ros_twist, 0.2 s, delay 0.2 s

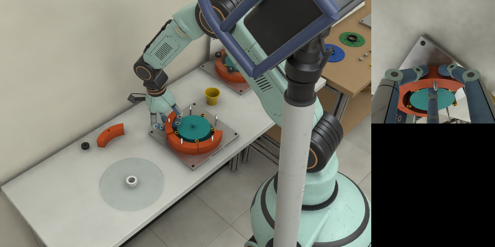R 449 -12 884, -12 -12 -99, 0 -99 12, 24, tips 0 -18 145, 16 10 145, -21 12 145. Base. Camera -211 755 1932, 42 -55 -72, -79 -61 1

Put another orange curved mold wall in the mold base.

twist: {linear: {x: 0.004, y: -0.002, z: -0.013}, angular: {x: 0.00, y: 0.00, z: 0.00}}
gripper: {position: 0.009}
thumb: {thumb_x: 0.000, thumb_y: 0.000, thumb_z: 0.000}
index: {index_x: 0.000, index_y: 0.000, index_z: 0.000}
middle: {middle_x: 0.000, middle_y: 0.000, middle_z: 0.000}
cmd_vel: {linear: {x: 0.000, y: 0.000}, angular: {z: 0.00}}
